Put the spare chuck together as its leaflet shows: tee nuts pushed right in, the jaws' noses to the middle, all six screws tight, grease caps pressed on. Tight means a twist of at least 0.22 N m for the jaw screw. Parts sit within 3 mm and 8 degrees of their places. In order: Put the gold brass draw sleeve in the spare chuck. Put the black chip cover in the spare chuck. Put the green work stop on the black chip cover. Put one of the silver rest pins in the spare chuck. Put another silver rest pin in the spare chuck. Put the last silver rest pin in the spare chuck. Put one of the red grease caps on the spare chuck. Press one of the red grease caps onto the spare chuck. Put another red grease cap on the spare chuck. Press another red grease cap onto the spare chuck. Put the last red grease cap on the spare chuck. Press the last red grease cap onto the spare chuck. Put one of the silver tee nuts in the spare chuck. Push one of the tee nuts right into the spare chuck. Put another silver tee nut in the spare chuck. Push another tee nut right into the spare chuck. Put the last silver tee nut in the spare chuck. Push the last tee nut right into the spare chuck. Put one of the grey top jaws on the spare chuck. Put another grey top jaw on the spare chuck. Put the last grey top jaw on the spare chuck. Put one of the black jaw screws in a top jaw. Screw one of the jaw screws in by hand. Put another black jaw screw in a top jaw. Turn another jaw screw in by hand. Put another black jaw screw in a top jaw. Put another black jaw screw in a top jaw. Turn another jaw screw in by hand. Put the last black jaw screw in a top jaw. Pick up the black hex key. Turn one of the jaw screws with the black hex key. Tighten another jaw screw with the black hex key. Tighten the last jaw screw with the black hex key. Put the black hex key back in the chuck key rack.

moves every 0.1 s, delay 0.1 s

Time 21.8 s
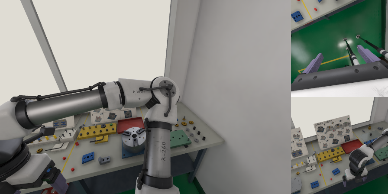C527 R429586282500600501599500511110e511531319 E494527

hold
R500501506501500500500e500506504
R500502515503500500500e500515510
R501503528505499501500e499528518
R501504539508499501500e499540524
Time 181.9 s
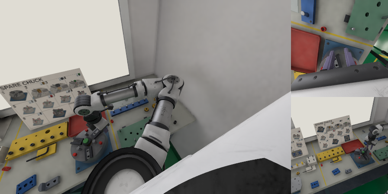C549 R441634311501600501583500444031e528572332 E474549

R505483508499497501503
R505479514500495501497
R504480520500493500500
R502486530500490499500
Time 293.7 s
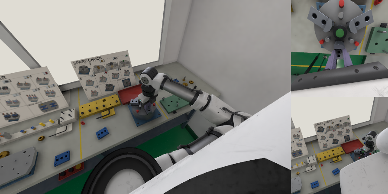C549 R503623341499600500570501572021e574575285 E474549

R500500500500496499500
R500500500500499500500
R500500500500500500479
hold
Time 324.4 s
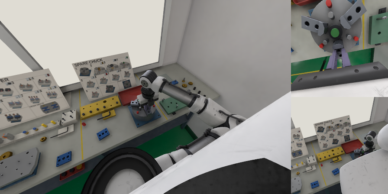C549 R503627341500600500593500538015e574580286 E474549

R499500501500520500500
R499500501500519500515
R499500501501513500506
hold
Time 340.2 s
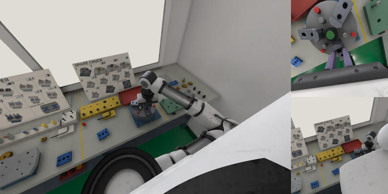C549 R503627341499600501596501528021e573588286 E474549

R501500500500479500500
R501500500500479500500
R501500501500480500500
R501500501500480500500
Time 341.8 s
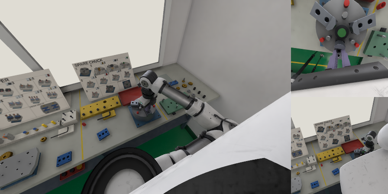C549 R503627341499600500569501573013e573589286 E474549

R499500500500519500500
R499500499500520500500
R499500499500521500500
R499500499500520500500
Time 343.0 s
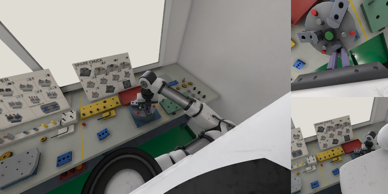C549 R502627341500600501600500509013e572591287 E474549

R500500500500500500510
hold
hold
hold
hold
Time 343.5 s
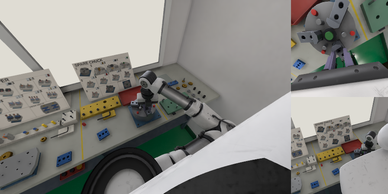C549 R503627341500600501600500510023e572591287 E474549

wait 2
R500500500500492500500e504485498
R501500500500484500500e506469495
R502500500500480500500e506468495
R501500500500479500500
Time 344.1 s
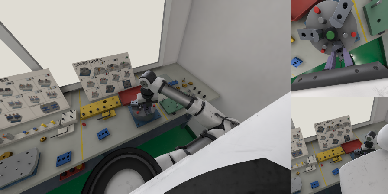C549 R503628341500600501597500524023e574582286 E474549

R501500500500479500500
R501499501500480500500e500499499
R501500500500480500500
R501500501500480500500
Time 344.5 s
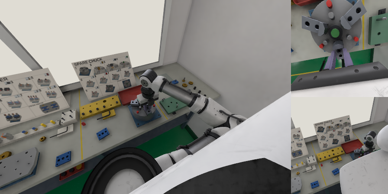C549 R503628341500600501586500552023e574581285 E474549

R501501501500480500500
R501500501500481500500
R500500500500488500500
hold
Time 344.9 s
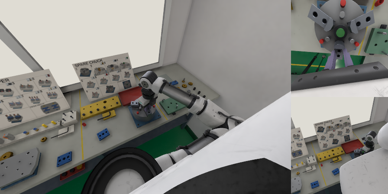C549 R503628341499600500568500573023e574582285 E474549

R500500500
hold
R500500500500500500477
hold
R500500500
hold
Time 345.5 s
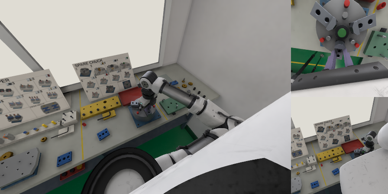C549 R503628341499600500567500574023e574582285 E474549

hold
hold
R500500500500502500500
R500500499500508500500
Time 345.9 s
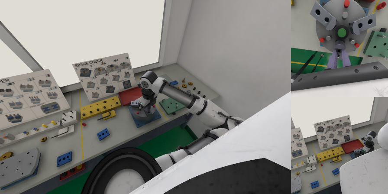C549 R503628341499600500568500574015e574582285 E474549

R500500499500516500500e501496499
R499500499500520500500
R499500499500520500500
R499500500500520500500
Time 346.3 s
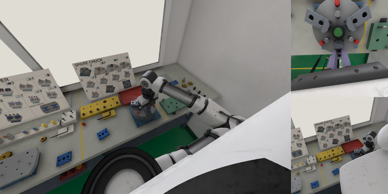C549 R503627340499600501584500554015e574580285 E474549

R499500500500520500500
R499500500500520500500
R499500500500520500500
R499500500500520500500e500497500
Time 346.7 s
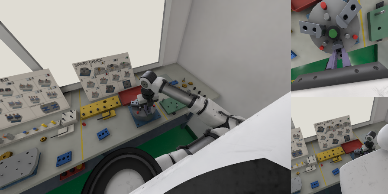C549 R503627340500600501596500527015e574581286 E474549

R499500500500519500515
R499500500500512500506
hold
R500500500
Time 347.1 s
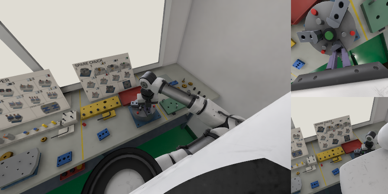C549 R503628340500600501600500510029e574581286 E474549

R500500500500499500500
R501500500500492500500
R501500500500484500500
R501500500500480500500
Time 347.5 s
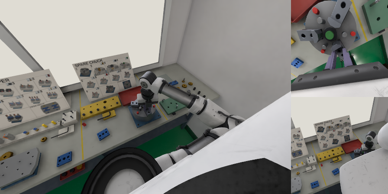C549 R503628340500600501598500521021e574581286 E474549

R501500500500480500500
R501500501500480500500e500498500
R501500501500480500500
R501500501500480500500
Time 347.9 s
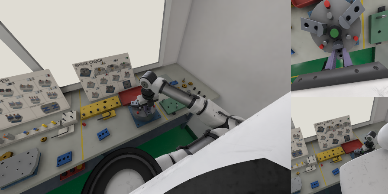C549 R503628341499600501587500548021e574581285 E474549

R501500500500480500500
R501500500500480500500
R501500500500481500500
R500500501500488500500
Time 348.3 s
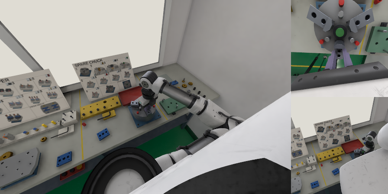C549 R503628341499600500570500571021e574582285 E474549

hold
R500500500
R500500499500500500479
hold
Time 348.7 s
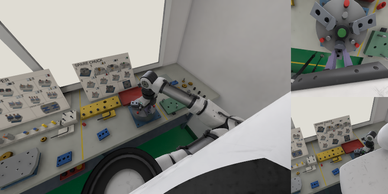C549 R503628341499600500567500574021e574582285 E474549

R500500500
hold
hold
hold
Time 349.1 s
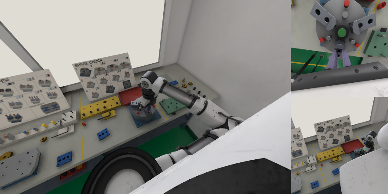C549 R503628341499600500567500574015e574582285 E474549

R500500500500501500500
R500500500500508500500
R499500500500516500500e500496501
R499500499500520500500
R499500499500520500500
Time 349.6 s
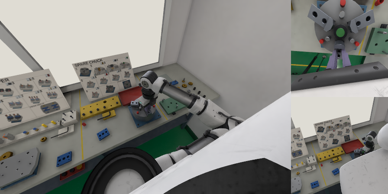C549 R503626341499600501577500563015e574580285 E474549

R499500499500520500500
R499500500500520500500
R499500500500520500500
R499500500500521500500
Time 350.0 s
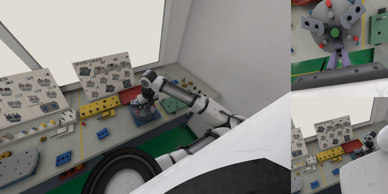C549 R503626340499600501592500538015e574580285 E474549

R499500500500521500500
R499500500500519500514e499496501
R499500500500511500506
R499500500500504500500
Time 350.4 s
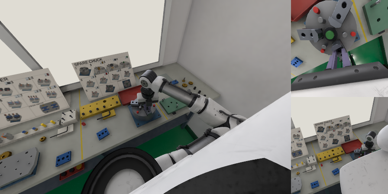C549 R503628341500600501599500510015e574580286 E474549

hold
hold
hold
R501500500500499500500
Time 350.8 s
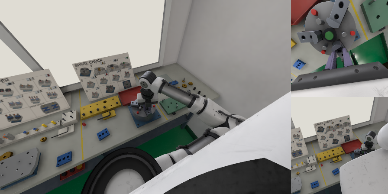C549 R502628340500600501600500509021e574580286 E474549

R501500500500492500500
R501500500500484500500
R501500500500480500500
R501500500500480500500
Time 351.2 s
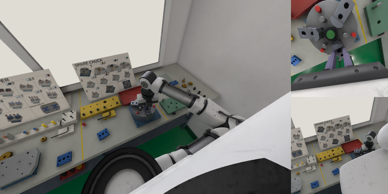C549 R503628340499600501596500528021e574581285 E474549

R501500501500480500500
R501500501500480500500
R501500500500479500500e500498500
R501500500500479500500
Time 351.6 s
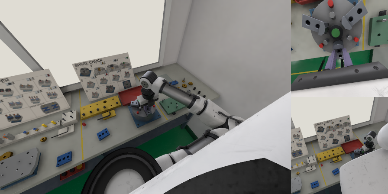C549 R503627341499600501584500555021e574581285 E474549

R501500501500480500500
R500499501500482500500
R500500500500488500500
hold
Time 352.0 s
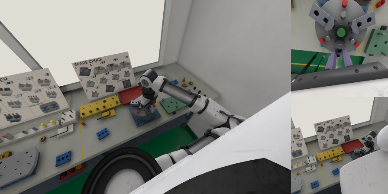C549 R503626341499600500567500574021e574580285 E474549

hold
R500500500500501500479
hold
R500500500500500500500
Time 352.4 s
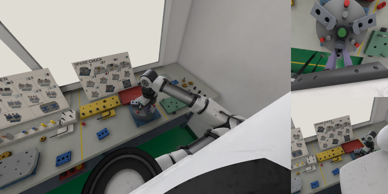C549 R503626341499600500567500574021e574580285 E474549

hold
hold
hold
R500500500500501500500
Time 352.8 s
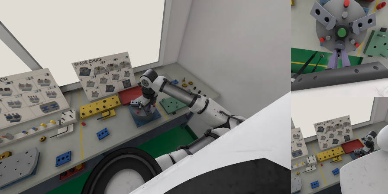C549 R503626341499600501567500574013e574580285 E474549

R499500500500508500500
R499500500500516500500
R499500499500520500500e500496500
R499500499500520500500
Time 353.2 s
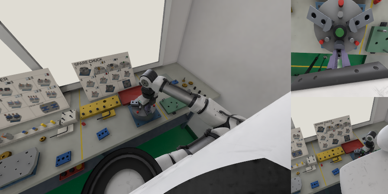C549 R503626341499600501580500560013e574580285 E474549

R499500499500520500500
R499500500500520500500
R499500500500520500500
R499500500500520500500
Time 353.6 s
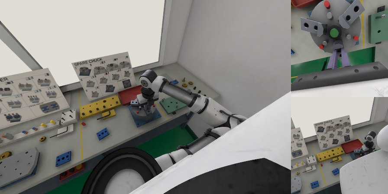C549 R503626341500600501594500534013e574579286 E474549

R499500500500520500500
R499500500500519500500
R499500500500512500500
hold
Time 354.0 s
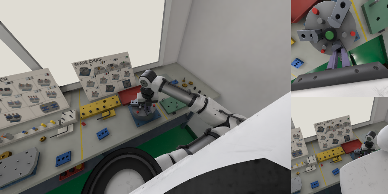C549 R503626341500600501599500510013e574579286 E474549

hold
R500500500500500501514
R500500500500500501508
hold
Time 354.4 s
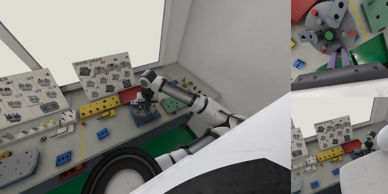C549 R503626340499600501600501510013e574580286 E474549

hold
R500500500500499500500
R500500500500492500500
R501500500500484500500
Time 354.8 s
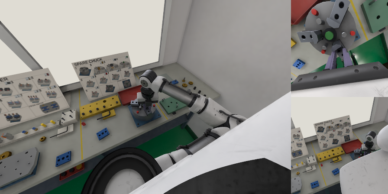C549 R502626340499600501599501514021e574580286 E474549

R501500500500480500500
R501500500500480499500
R501500500500480499500
R501500500500480500500
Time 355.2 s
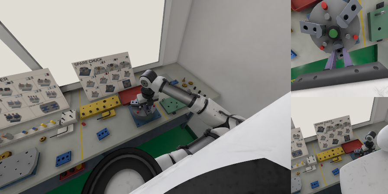C549 R503626340500600501591500542021e574581286 E474549

R501500501500480500500e501499499
R501501501500480500500
R501501501500480500500
R501500501500481500500
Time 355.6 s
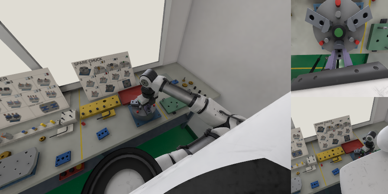C549 R503626341499600501575500567021e574581285 E474549

R501500500500488500500
hold
R500500500
R500500500500500500479
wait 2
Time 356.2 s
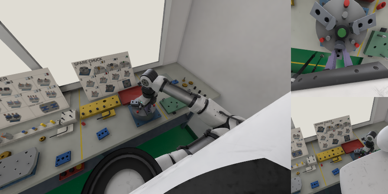C549 R503626341499600501567500574021e574581285 E474549

hold
hold
hold
R500500500500502500500
R500500500500508500500
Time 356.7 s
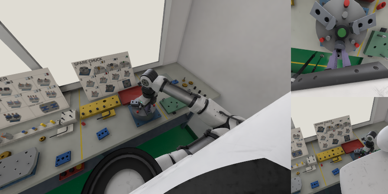C549 R503626341499600501567500574015e574581285 E474549

R499500499500516500500e500496500
R499500499500520500500
R499500499500520500500
R499500499500520500500
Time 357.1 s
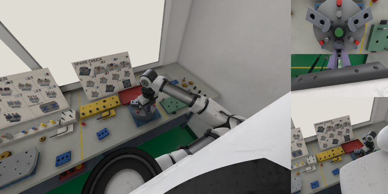C549 R503626341499600501582500557015e574580285 E474549

R499500500500520500500
R499500500499520500500
R499500500500520500500
R499500499500520500500e500496500
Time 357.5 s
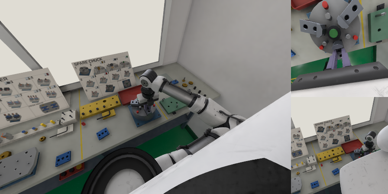C549 R503626341500600500595500531015e574580286 E474549

R499500499500519500515
R499500500500512500506
hold
hold
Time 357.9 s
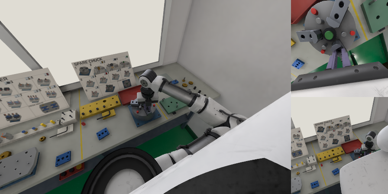C549 R503626340500600501600500510015e574579286 E474549

hold
hold
R500500500500499500500
R501500500500492500500
R501500500500484500500
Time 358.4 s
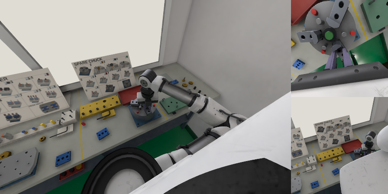C549 R502626340500600501599500511021e574579286 E474549

R501500500500480500500
R501500501500480500500
R501500501500480500500e500499499
R501500501500480500500
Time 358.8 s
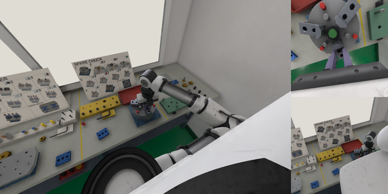C549 R503626341499600501592500538021e574580286 E474549

R501500500500480500500
R501501500500480500500
R501500501500480500500
R501500501500481500500
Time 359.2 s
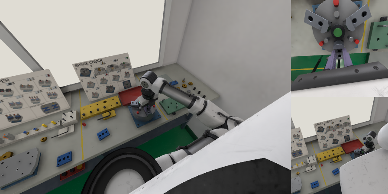C549 R503628341499600501577500564021e574583285 E474549

R501500500500488500500
R500500500
hold
R500500500500500500479
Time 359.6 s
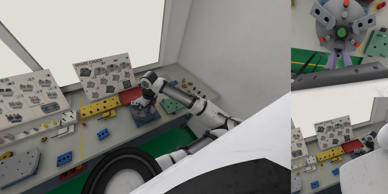C549 R503628341499600501567500574021e574583285 E474549

hold
hold
hold
hold
hold
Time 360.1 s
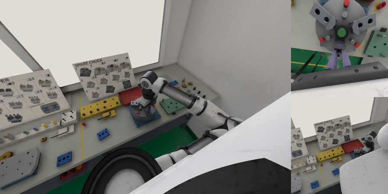C549 R503628341499600500567500574015e574583285 E474549

R499500500500502500500
R499500500500508500500
R499500499500515500500e500497501
R499500499500520500500
R499500499500521500500
